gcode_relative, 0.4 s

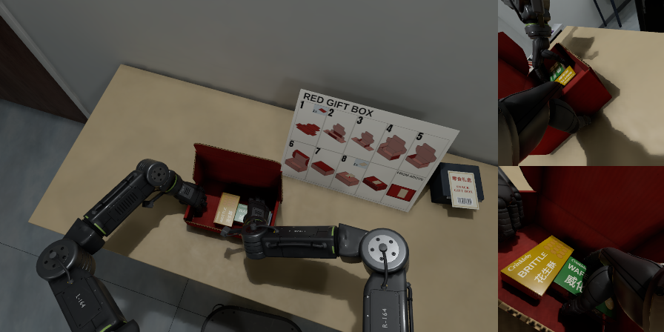R 478 101 22, 3 21 -98, 100 -5 2, 70, tips 13 -2 104, 18 80 105, 3 81 105, -11 81 102, -23 82 89. L 473 271 14, -1 0 -100, 10 99 0, 3, tips 13 -32 104, 19 -48 104, 3 -48 103, -12 -49 104, -23 -48 91. Base. Camera 220 43 1027, 38 8 -92, 21 -98 0

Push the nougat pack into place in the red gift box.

T1 G91 G1 X0.2 Y-0.5 Z-0.2 A0.0 B0.0 C0.0 S64.2
T1 M100 (thumb) -0.3 4.6 -0.1
T1 M100 (index) 0.1 -4.7 0.0
T1 M100 (middle) -0.1 -3.0 -0.2
T1 M100 (ring) 0.0 -4.7 0.0
T1 M100 (little) 0.0 -3.4 1.4
T2 G91 G1 X0.0 Y0.0 Z0.0 A0.0 B0.0 C0.0 S0.0
